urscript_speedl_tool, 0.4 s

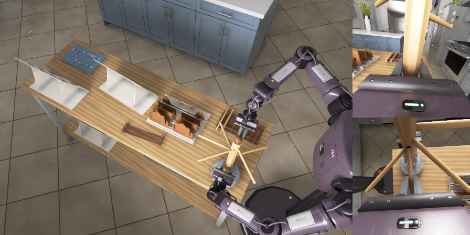R 315 1233 666, -22 89 -41, -89 0 46, 11. L 271 1362 581, 47 0 88, 88 -1 -47, 38. Base. Camera 2375, -2 84 54, 100 2 0

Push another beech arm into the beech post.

speedl(in_tool([0.017, -0.001, 0.006, 0.00, 0.00, 0.00]), a=5) # right
rq_move(255) # right
speedl(in_tool([0.000, 0.000, 0.000, 0.00, 0.00, 0.00]), a=5) # left
rq_move(190) # left
set_base([0.000, 0.000, 0.000])
